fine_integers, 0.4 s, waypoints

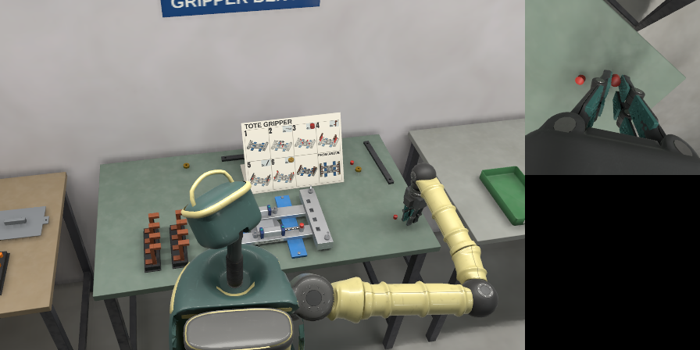R 523 -716 51, 0 0 -100, -91 -41 0, 15. Base. Camera -804 13 1568, 73 -8 -68, -9 -100 2
52346,-71624,5057,26377,-17050,8,1460,0,0,0

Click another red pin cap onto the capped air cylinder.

52351,-71596,6453,26315,-17011,14,786,-7,2,-3
